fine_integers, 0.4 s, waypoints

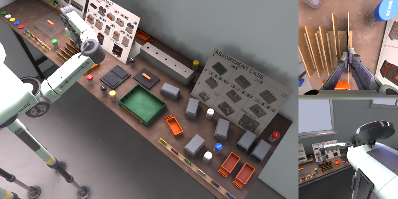R 679 299 47, 0 0 -100, 100 -1 0, 2. Base. Camera 127 -807 1143, 41 37 -83, 67 -74 0
67924,29887,4698,22317,22103,3,186,0,0,0

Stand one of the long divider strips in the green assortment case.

67933,29936,11611,22336,22087,11,0,2,2,0
